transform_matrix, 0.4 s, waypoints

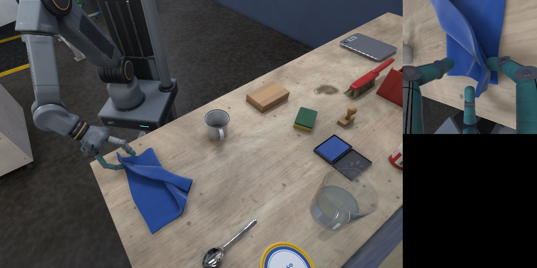R 438 187 46, -3 68 -74, 2 -74 -68, 52, tips 0 -34 146, 30 17 147, -29 17 146. Camera 810 558 662, -62 -17 -76, -19 98 -6
matrix: 0.999 0.025 -0.030 0.438 0.039 -0.736 0.676 0.187 -0.006 -0.677 -0.736 0.046; gripper: 0.052; thumb: 0.000 -0.034 0.146; index: 0.030 0.017 0.147; middle: -0.029 0.017 0.146

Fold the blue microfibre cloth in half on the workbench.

matrix: 1.000 0.028 -0.014 0.439 0.031 -0.940 0.341 0.184 -0.004 -0.341 -0.940 0.067; middle: -0.029 0.016 0.146
